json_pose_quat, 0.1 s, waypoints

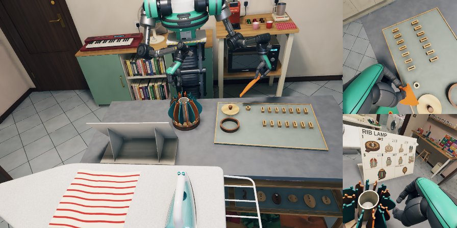R 484 -59 1010, 24 10 -97, 58 -81 6, 4, tips 15 33 124, 16 60 125, 6 44 74, -10 41 66, -21 39 59. L 439 417 990, 24 -57 -79, -6 -82 57, 0, tips 15 -41 124, 17 -54 125, 6 -45 63, -10 -43 56, -22 -42 51. Base. Camera 1655 85 1764, -76 -13 -63, -6 99 -13
{"right": {"position": [0.484, -0.059, 1.010], "rotation": [0.012, -0.943, -0.306, -0.129], "gripper": 0.004, "thumb": [0.015, 0.033, 0.124], "index": [0.016, 0.060, 0.125], "middle": [0.006, 0.044, 0.074], "ring": [-0.010, 0.041, 0.066], "little": [-0.021, 0.039, 0.059]}, "left": {"position": [0.439, 0.417, 0.990], "rotation": [0.300, 0.946, 0.007, 0.125], "gripper": 0.000, "thumb": [0.015, -0.041, 0.124], "index": [0.017, -0.054, 0.125], "middle": [0.006, -0.045, 0.063], "ring": [-0.010, -0.043, 0.056], "little": [-0.022, -0.042, 0.051]}, "base": [0.000, 0.000, 0.000]}

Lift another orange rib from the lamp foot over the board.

{"right": {"position": [0.484, -0.059, 0.978], "rotation": [0.008, -0.945, -0.301, -0.128], "gripper": 0.000, "thumb": [0.016, 0.040, 0.122], "index": [0.017, 0.053, 0.123], "middle": [0.006, 0.044, 0.075], "ring": [-0.010, 0.040, 0.065], "little": [-0.021, 0.038, 0.059]}, "left": {"position": [0.443, 0.415, 0.991], "rotation": [0.303, 0.944, 0.010, 0.127], "thumb": [0.018, -0.052, 0.120], "index": [0.018, -0.044, 0.121], "middle": [0.006, -0.045, 0.062], "ring": [-0.010, -0.042, 0.056], "little": [-0.021, -0.041, 0.051]}, "base": [0.000, 0.000, 0.001]}
